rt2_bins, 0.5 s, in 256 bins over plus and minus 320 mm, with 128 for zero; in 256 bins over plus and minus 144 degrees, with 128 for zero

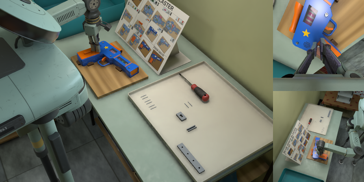R 554 354 79, 0 1 -100, -84 -54 0, 8. Base. Camera -41 -734 1004, 43 56 -71, 78 -62 -3

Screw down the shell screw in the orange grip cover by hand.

0 125 128 128 128 128 75 255 128 128 128
